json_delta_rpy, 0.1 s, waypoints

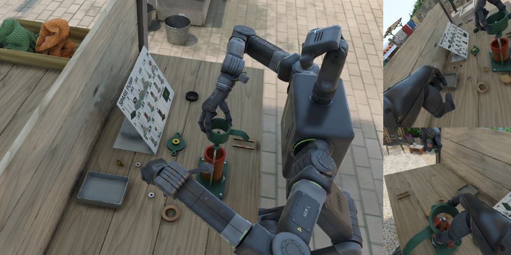R 307 -9 1056, -31 37 -88, 82 57 -5, 75, tips 15 2 126, 22 93 127, 5 90 125, -10 43 56, -22 42 51. L 450 307 1101, 5 -8 -100, -53 84 -9, 10, tips 18 -29 106, 18 -65 108, 6 -44 74, -10 -40 66, -21 -39 59. Base. Camera 318 943 2000, 6 -70 -71, -99 -15 6

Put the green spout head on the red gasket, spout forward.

{"right": {"position": {"x": 0.2, "y": -0.5, "z": -2.7}, "rotation": {"roll": 0.4, "pitch": 0.8, "yaw": -0.5}, "grip": 0.62, "thumb": {"thumb_x": 3.2, "thumb_y": 31.2, "thumb_z": -1.6}, "index": {"index_x": -1.2, "index_y": -9.1, "index_z": 1.1}, "middle": {"middle_x": 1.2, "middle_y": -20.9, "middle_z": -3.6}, "ring": {"ring_x": -0.1, "ring_y": 0.3, "ring_z": -0.1}, "little": {"little_x": 1.1, "little_y": -1.8, "little_z": 1.4}}, "left": {"rotation": {"roll": -0.1, "pitch": 0.5, "yaw": 0.1}, "thumb": {"thumb_x": 0.1, "thumb_y": 0.4, "thumb_z": 0.9}, "index": {"index_x": 0.1, "index_y": 0.2, "index_z": -0.1}, "middle": {"middle_x": 0.0, "middle_y": 0.5, "middle_z": 0.4}, "ring": {"ring_x": 0.0, "ring_y": 0.0, "ring_z": -0.1}, "little": {"little_x": -0.2, "little_y": -0.1, "little_z": 0.5}}, "base": {"forward": 0.2, "left": 0.0, "turn_left": 0.0}}
